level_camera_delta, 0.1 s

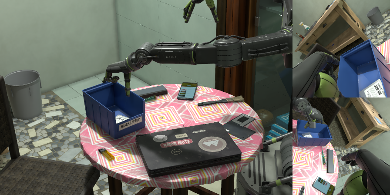R 186 650 1821, 0 100 0, -99 0 17, 96, tips 15 -12 123, 21 106 124, 4 106 125, -13 107 122, -28 104 102. L -157 852 1670, -26 97 2, 79 22 -57, 72, tips 15 12 123, 15 -106 124, 6 -44 74, -10 -40 66, -21 -38 61. Camera 1024, -2 48 88, 100 5 0

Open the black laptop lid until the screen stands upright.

R500500500500500500500 L515499481502503501481t500489501i500518498m500500500r500500500l500499499
